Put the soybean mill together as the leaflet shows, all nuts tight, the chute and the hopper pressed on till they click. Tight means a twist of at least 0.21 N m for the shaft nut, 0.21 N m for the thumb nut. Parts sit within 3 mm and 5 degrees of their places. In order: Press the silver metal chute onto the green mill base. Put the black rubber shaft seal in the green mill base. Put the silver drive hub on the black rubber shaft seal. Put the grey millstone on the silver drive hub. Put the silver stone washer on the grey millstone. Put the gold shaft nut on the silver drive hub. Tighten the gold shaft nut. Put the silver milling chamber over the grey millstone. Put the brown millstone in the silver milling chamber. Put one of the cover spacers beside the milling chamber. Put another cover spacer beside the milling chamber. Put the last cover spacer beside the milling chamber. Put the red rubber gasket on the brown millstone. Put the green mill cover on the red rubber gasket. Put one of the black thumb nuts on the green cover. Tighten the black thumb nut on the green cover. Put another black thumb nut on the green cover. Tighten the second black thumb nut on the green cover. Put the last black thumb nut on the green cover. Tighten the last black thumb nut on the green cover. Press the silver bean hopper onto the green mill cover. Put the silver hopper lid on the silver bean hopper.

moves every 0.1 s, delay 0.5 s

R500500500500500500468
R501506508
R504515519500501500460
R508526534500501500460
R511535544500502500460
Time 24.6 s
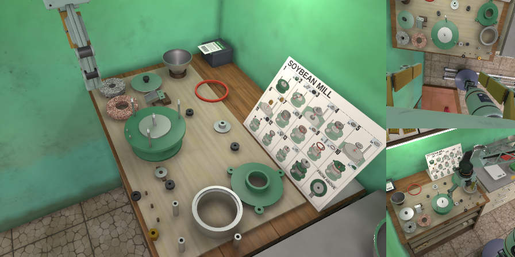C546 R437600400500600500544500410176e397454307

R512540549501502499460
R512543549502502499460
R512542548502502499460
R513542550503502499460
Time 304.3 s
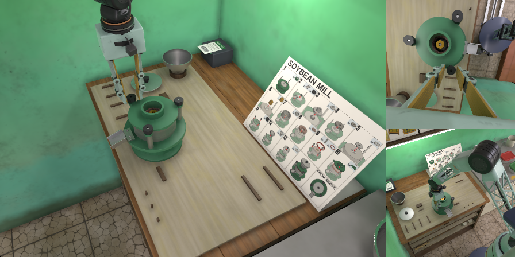C546 R448659447500600500412500452040e408479389

R500501500500460500500
R500501500500460500500
R500500500500460500500
R500499499500459500500
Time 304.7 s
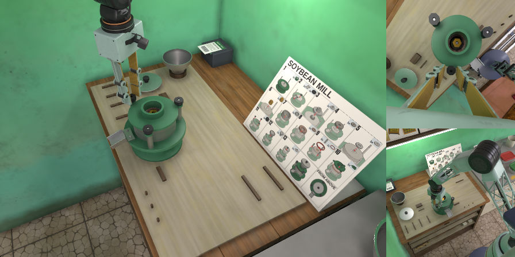C546 R448659447500600500457500410040e408479389

R500500499500459500500
R500500500500460500500
R500500500500460500500
R500500500500459500500
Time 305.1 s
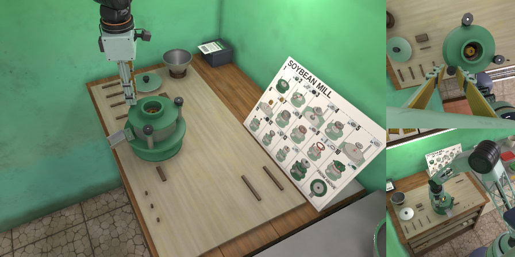C546 R448659447500600500516500401040e408479389

R500500499500459499500
R500500500500458499500
R500499500499458500500
R500500500499459500500
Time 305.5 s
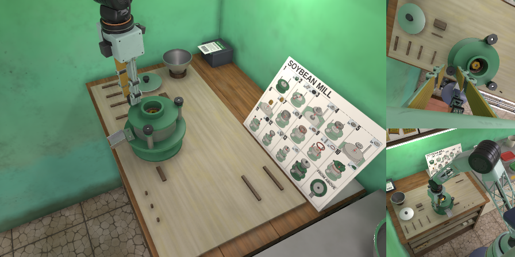C546 R448659447500600500569500428040e408479389

R500501500500460500500
R500500500500459500500
R501499500500458500500
R500500500500458500500
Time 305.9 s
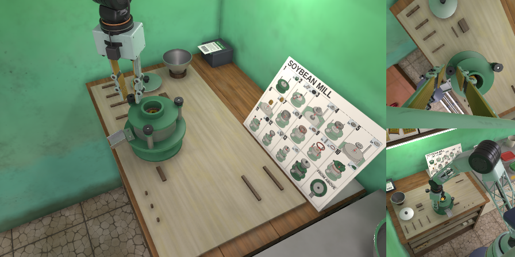C546 R448659446500600500598500481040e408479389

R500500500500458500500
R500500500500458500500
R500500500500458500500
R499499499500459500500
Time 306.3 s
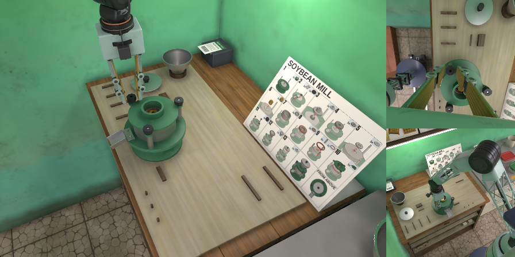C546 R448659447500600500591500541040e408479389

R499500499500459500500
R500500500500459500500
R500500500500458500500
R500500500500463500475
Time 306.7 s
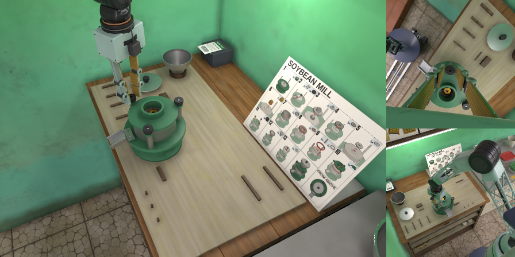C546 R448659447500600500550500586040e408479389

R500500500500478500500
R500500500500492500500
hold
hold
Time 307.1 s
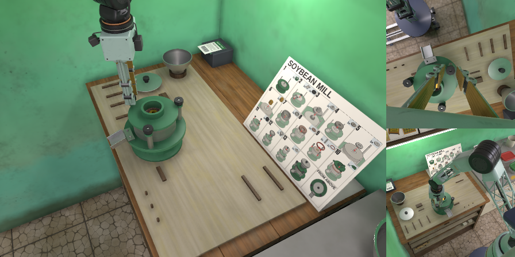C546 R448658447500600500491500600040e408479389

hold
hold
R500500500500517500500
R500500500500534500500
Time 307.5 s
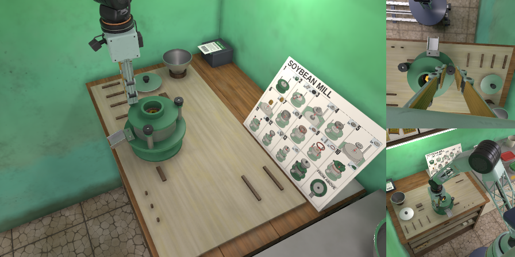C546 R448658447500600500464500593029e408479389

R500500500500541500500
R500500500500540500500
R500500500500540500500
R500500500500541500500
R500500500500541500500
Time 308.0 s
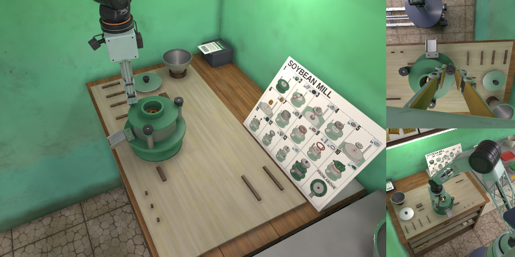C546 R448658446500600500480500598029e408479389

R500500500500541500500
R500500500500541500500
R500500500500541500500
R500500500500540500500
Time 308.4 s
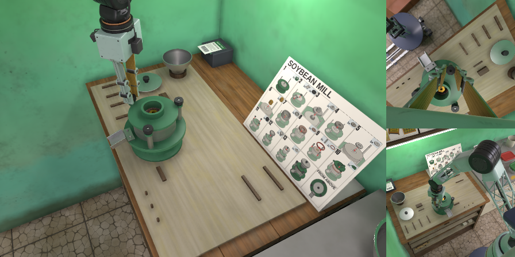C546 R448658446500600500539500592029e408479389

R500500500500540500500
R501500500500541500500
R501500500501541500500
R501500500501541500500
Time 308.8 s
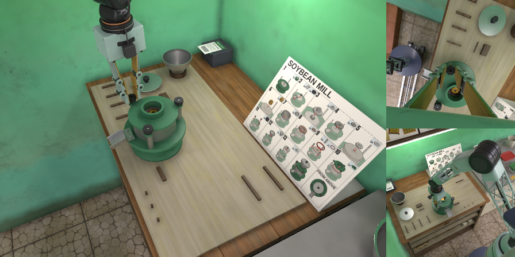C546 R448658446500600500585500553029e408479389

R501500501500541500500
R500500501500541500500
R500500501500540500500
R501500501501541500500
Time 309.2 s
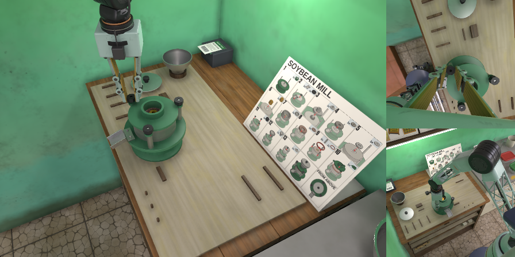C546 R448659446500600500600500496029e408479389

R501501501500541500500
R501501501500541500500
R501501501500541500500
R501501500501541500500
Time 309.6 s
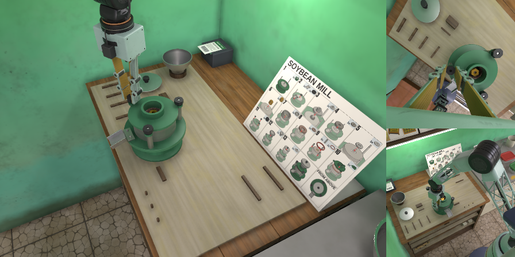C546 R448659446500600500580500440029e408479389

R501501501501540499500
R501501501500540500500
R501501501500541500500
R501501501501541500500
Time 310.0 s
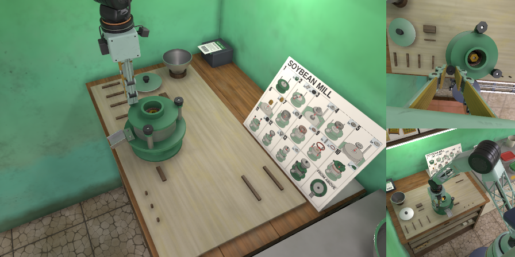C546 R448659446500600500532500405029e408479389

R501500501500541499500
R501500500500541499500
R501500500501540500500
R501500500501541500500
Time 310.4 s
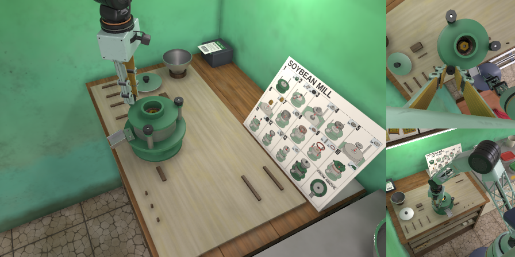C546 R448659447500600500473500404029e408479389

R500500500500541499500
R500500500499540499500
R500500500500541500500
R500500500501541500500
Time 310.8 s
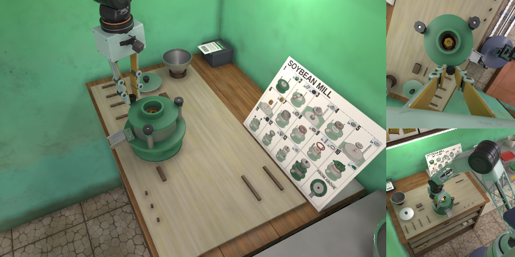C546 R448659447500600500423500436029e408479389

R500500500500540500515
R500500500500531500511
R500500500500516500500
hold
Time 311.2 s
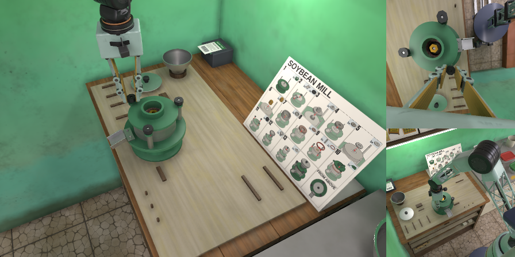C546 R448659447500600500400500491029e408479389

hold
hold
hold
hold
